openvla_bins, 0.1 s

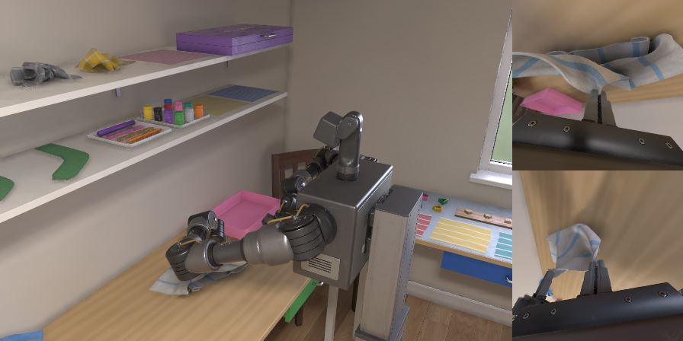R 29 300 1922, -55 79 27, 83 48 28, 2. L -183 330 1850, -16 53 83, -97 7 -23, 3. Base. Camera 1152, 2 -92 -38

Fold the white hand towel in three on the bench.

120 118 126 128 129 133 1 123 120 120 131 128 130 4 128 128 128
